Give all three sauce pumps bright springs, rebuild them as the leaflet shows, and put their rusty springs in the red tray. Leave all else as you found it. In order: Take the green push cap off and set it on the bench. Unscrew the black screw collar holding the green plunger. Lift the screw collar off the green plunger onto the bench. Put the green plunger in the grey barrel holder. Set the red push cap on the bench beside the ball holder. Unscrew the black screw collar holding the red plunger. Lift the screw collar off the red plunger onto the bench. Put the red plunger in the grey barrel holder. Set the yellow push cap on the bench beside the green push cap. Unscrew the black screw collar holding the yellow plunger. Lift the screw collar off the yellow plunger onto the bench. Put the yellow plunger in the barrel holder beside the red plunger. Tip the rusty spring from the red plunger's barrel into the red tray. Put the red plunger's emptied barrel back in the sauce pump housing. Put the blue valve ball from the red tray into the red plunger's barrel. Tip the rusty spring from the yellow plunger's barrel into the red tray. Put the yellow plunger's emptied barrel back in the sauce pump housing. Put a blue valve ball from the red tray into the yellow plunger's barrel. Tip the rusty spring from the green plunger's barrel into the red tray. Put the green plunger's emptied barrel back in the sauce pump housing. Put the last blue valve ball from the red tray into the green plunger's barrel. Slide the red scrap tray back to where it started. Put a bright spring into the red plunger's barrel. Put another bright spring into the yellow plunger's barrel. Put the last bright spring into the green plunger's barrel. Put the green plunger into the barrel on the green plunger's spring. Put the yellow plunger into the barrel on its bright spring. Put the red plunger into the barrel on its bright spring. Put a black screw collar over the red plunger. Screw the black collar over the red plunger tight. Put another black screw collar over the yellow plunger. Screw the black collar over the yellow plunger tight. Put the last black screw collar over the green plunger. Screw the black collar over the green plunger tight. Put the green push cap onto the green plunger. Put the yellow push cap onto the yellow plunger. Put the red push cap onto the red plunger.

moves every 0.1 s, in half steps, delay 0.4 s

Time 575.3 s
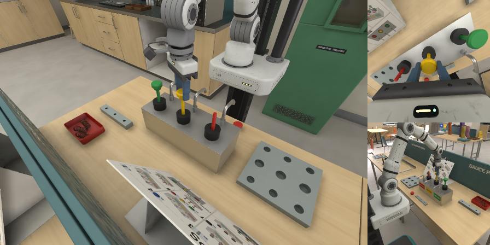C545 R499582363502600497458504591040e543470425

hold
hold
R500500500500500500520
hold
hold
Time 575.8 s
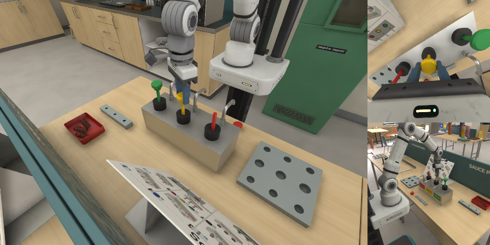C545 R499585363502600497458504591040e542471423

hold
hold
hold
hold
hold
R500482500
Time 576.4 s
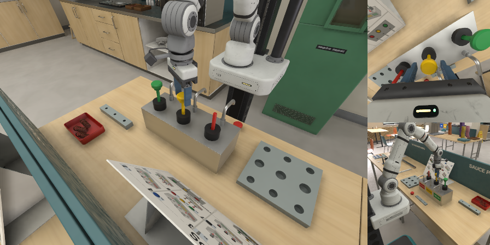C545 R499585363502600497458504591060e542471423

R501464502
R504448503
R512444505498496501500
R538460514500490500500
R567480527500486500500
R586494533501482502500
R594502536500478500500
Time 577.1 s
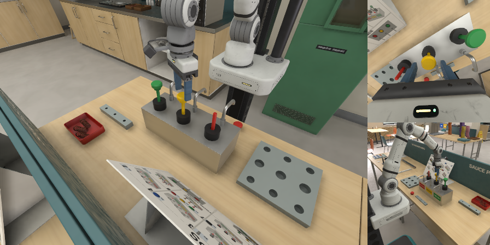C545 R499579363502600496458504591060e544469426

R596502537500478500500
R597500539500478500500
R598498541500478500500
R598500541502480499500
R594506536501480497500
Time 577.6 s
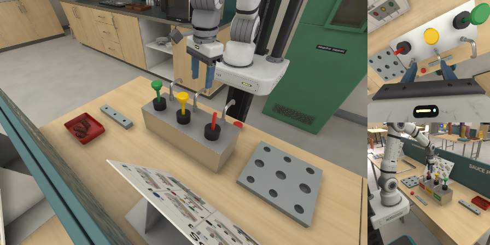C545 R519574371502600496444504583060e558461440

R589516532501482497500
R574530524500484500500
R558544514500488500500
R544566503501492497500
R531582496
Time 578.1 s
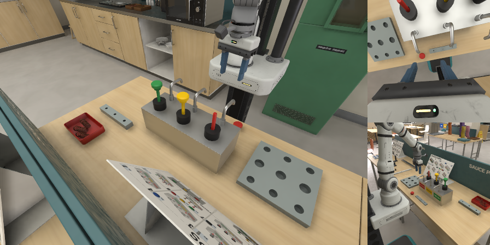C545 R545574381502600497429504570060e568458452

R521594494
R516596492
R511590495
R507582496
R504576500
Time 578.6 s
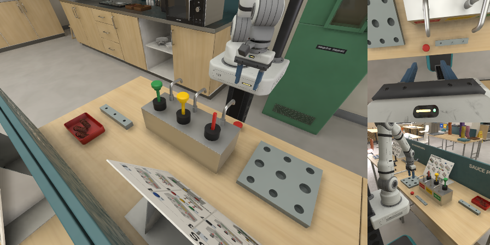C545 R559591383502600498424503564060e568461439

R500574500
R497576499
R496574500
R496564502
R498552501
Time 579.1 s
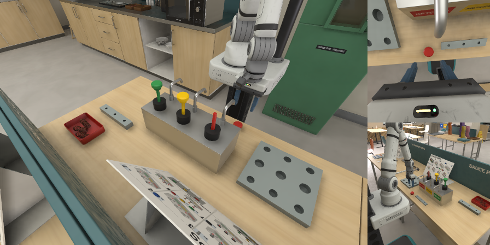C545 R561613382503600498424504564060e566468419

R500542500
R501536497
R501530497
R502524499
R502514499
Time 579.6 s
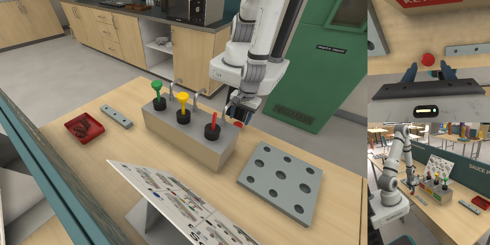C545 R560632382503600498424504564060e563482398

hold
hold
hold
R501500502500500500460
R501500502500500500460
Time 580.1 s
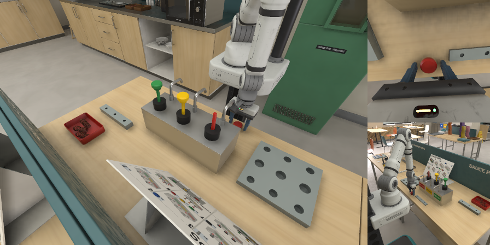C545 R560639382503600497424504564060e562487393

R500500500500500500460
R500500500500500500460
R500500500500500500460
R500500500500500500490
R500500500500500500490
R500500500500500500490
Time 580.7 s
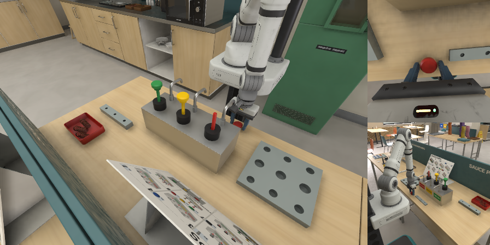C545 R561639382503600497424504564045e563487393

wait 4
R498480501
R498460501
R499438503
R500422500
R500414500
R501412502
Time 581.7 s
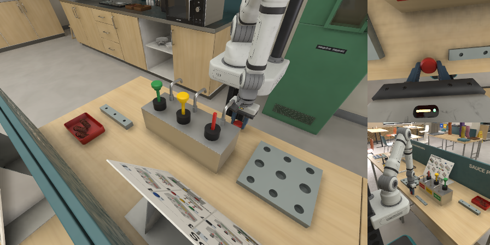C545 R560634382503600497424504564040e563484397

R500414500
R499412498
R496404500
R494398501
R490400498
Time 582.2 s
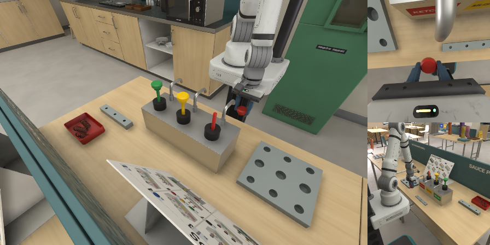C545 R560614382503600497424504564040e565470415

R487408491
R475424477
R466442463
R453466445
R440482434
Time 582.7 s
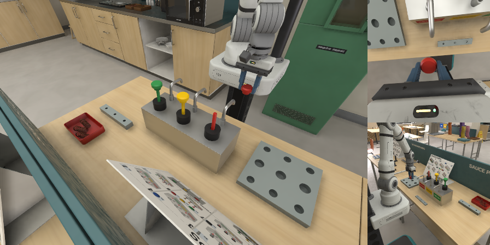C545 R558585381503600497424504564040e568459445

R432494426
R431500423
R428502422
R429500424
R435500432
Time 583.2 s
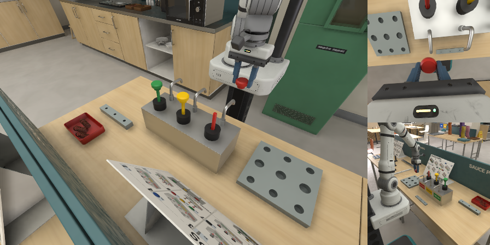C545 R546576369503600498424504564040e566460442

R444502441
R462508459
R480512477
R493518490
R497518495
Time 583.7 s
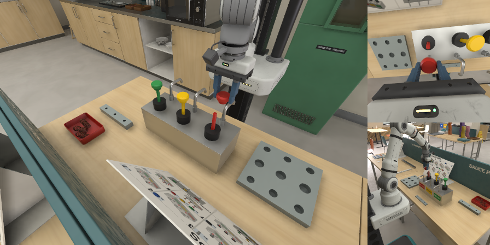C545 R527577347503600498424504564040e555468421

R499518498
R499512498
R500506500
hold
hold
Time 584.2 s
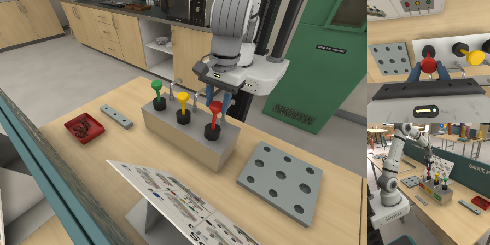C545 R524581344503600497424504564040e553471417

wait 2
R499500498
R498502496
R497504499
R498504501
R500504500
R500506500
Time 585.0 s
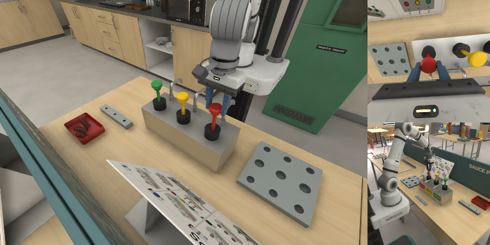C545 R524582343503600497424504564040e552472416

R500508500
R501508502
R501508502
R500508500
R500506500
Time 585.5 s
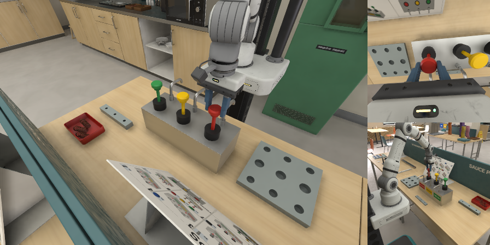C545 R523584343503600497424504564040e552472415

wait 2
R500510500
R500512500
R500514500
R498516501
hold
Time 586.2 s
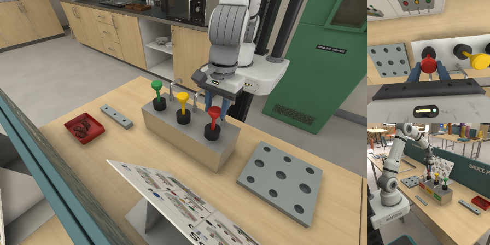C545 R523585343503600497424504564040e552473414

R498518501
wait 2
R499506498
R500492500
R500478500
R501468502
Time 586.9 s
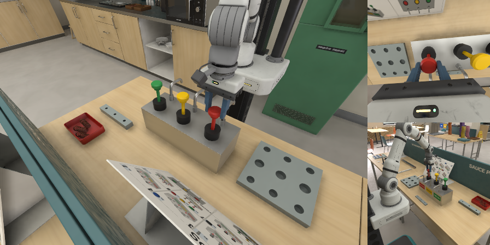C545 R523585344503600497424504564040e552473414

R501470502
R501476497
R501482497
R500488500
R500494500
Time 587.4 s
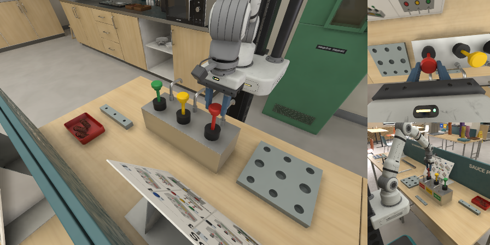C545 R524581344503600497424504564040e553471417

hold
hold
R500510500
R500522500
R500528500
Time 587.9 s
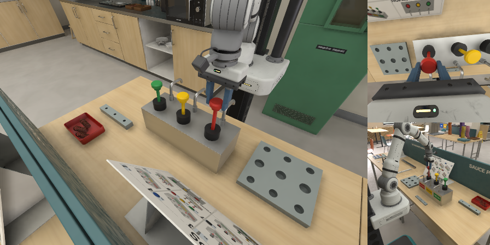C545 R524577343503600497424504564040e553470418

R500524500
R500518500
R500514500
R499512498
R497510499
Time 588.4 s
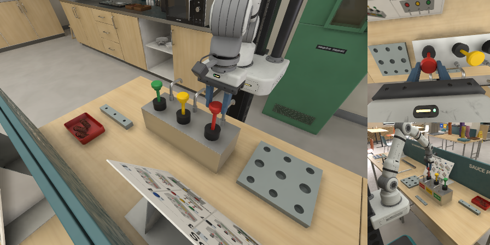C545 R524582343503600498424504564040e552472416

R497504499498500501500
hold
hold
R499502498501500502524
hold
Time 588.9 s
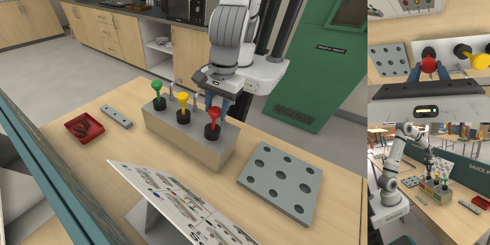C545 R523585343503600498424504564040e552473414

R500502500498500501500
hold
hold
hold
R500490500
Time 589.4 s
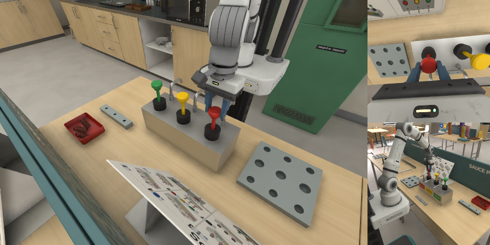C545 R523585343503600498424503564043e552473414

R498472501
R499452503
R499438503
R494438514500502500540
R482454536500504500540
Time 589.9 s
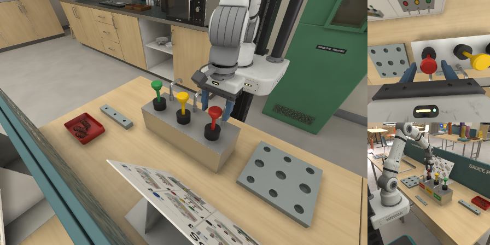C545 R523584343503600497424504564064e552472416

R471474559500506500540
R463488579502510499539
R458496592502512499500
R454500596500512500500
R455500598501512502500
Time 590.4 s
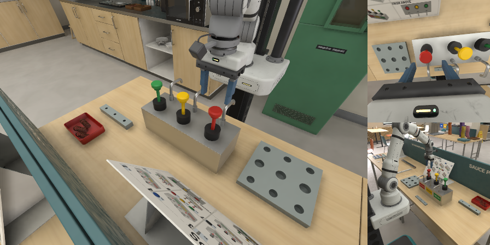C545 R521570349502600497425504566076e554467426

R457498597501512502500
R456496595500512500500
R453496595502512499500
R451498595503512501500
R451500595503512501500
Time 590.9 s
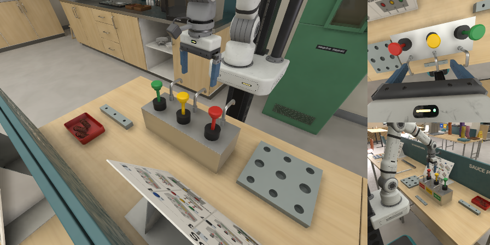C545 R509569374502600497432504574110e555461441

R451500595501512502500
R451500595501512502500
R453502595503512501500
R454500596502512499500
R454498596500510500500
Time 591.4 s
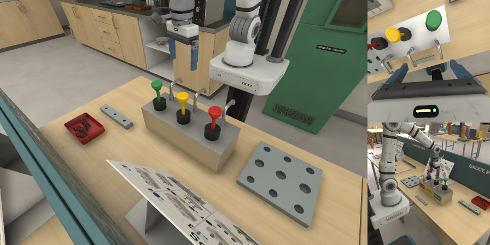C545 R496569400502600496441504581110e556459452

R454496596501510502500
R454496592503512501500
R457496584503510501500
R465498569503508501500
R477498547503506501500
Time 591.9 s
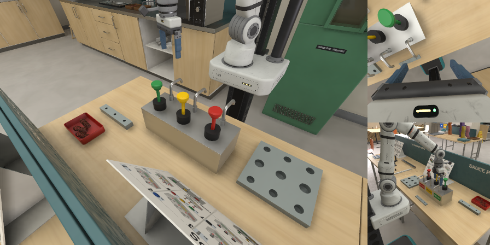C545 R484569426502600495450505587110e556459458

R486500527
hold
R499500503
hold
hold
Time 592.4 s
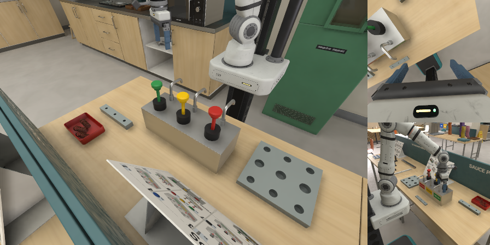C545 R476568443501600496457504590110e553459460

hold
hold
hold
hold
hold
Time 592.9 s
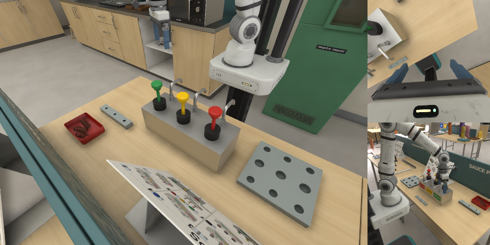C545 R475568445501600497457503590110e553459460

hold
hold
hold
hold
hold
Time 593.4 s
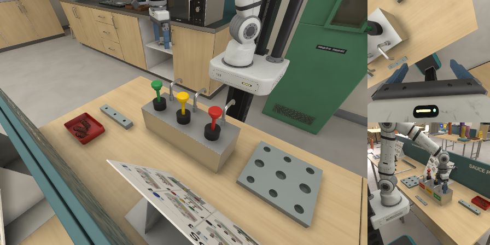C545 R475568445501600497457503590110e553459460

done
